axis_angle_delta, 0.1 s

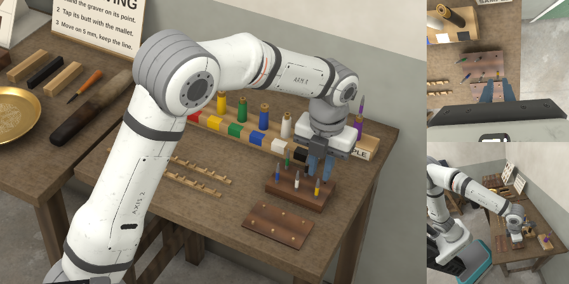R 326 -452 107, 0 0 -100, -59 -81 0, 19. Base. Camera -566 -135 1039, 73 -8 -68, -12 -99 -1

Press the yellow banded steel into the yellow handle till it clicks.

position: 0.0 0.0 -0.3; rotation: -1.00 0.06 -0.05 0.1
base: 0.0 0.0 0.0
